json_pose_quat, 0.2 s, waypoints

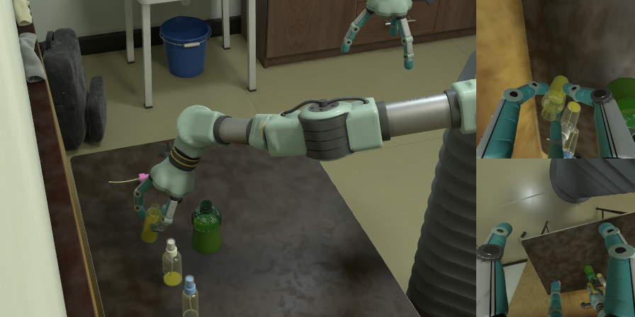R 389 -22 351, 0 0 -100, 0 100 0, 142, tips 0 -82 147, 71 41 147, -71 41 147. L 696 455 94, 31 31 -90, -19 -90 -38, 29, tips 0 22 146, 18 -10 146, -22 -12 146. Camera 43 1376 1146, 35 -70 -62, -89 -46 2
{"right": {"position": [0.389, -0.022, 0.351], "rotation": [0.001, 0.000, -1.000, 0.001], "gripper": 0.142, "thumb": [0.000, -0.082, 0.147], "index": [0.071, 0.041, 0.147], "middle": [-0.071, 0.041, 0.147]}, "left": {"position": [0.696, 0.455, 0.094], "rotation": [0.181, -0.966, 0.126, -0.137], "gripper": 0.029, "thumb": [0.000, 0.022, 0.146], "index": [0.018, -0.010, 0.146], "middle": [-0.022, -0.012, 0.146]}}

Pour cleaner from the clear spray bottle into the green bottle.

{"right": {"position": [0.389, -0.022, 0.350], "rotation": [0.001, 0.000, -1.000, 0.000]}, "left": {"position": [0.696, 0.455, 0.101], "rotation": [0.177, -0.967, 0.125, -0.137], "gripper": 0.014, "thumb": [0.000, 0.013, 0.142], "index": [0.006, -0.005, 0.141], "middle": [-0.010, -0.006, 0.141]}}
